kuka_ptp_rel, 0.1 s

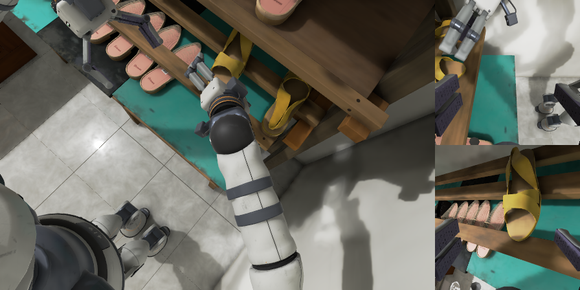R joints 138 30 74 91 -79 -42 61, 542 -3 237, 58 53 -61, 26 -84 -48, 120. L joints 119 48 110 79 -44 -87 -43, 424 126 288, -1 -80 -61, -100 0 2, 120. Torso joints 421. Camera 296 -158 726, 24 11 -96, 64 -76 7

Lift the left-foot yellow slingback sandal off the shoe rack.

R: PTP_REL {A1 0.36, A2 -2.33, A3 -0.43, A4 -0.99, A5 -2.06, A6 -2.56, A7 0.50}
L: PTP_REL {A1 -0.07, A2 -0.16, A3 -0.24, A4 0.04, A5 -0.40, A6 0.13, A7 -0.04}
SET_torso({t1 1.0})
